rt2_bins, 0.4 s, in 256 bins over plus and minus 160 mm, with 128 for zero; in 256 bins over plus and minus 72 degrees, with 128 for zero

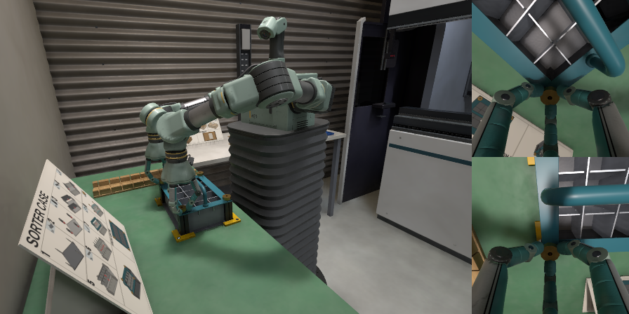R 507 -121 94, 0 0 -100, 68 74 0, 21, tips 0 -19 145, 16 10 145, -15 8 145. L 549 116 93, 0 0 -100, -92 38 0, 20, tips 0 18 146, 16 -9 146, -15 -8 145. Base. Camera 840 749 472, -59 -74 -32, -78 63 -3

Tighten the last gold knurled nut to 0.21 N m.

0 127 128 128 128 128 133 243 128 122 131 134 132 132 123 133 132 128 128 129 128 128 132 244 128 136 133 140 120 138 116 125 135 128 128 128
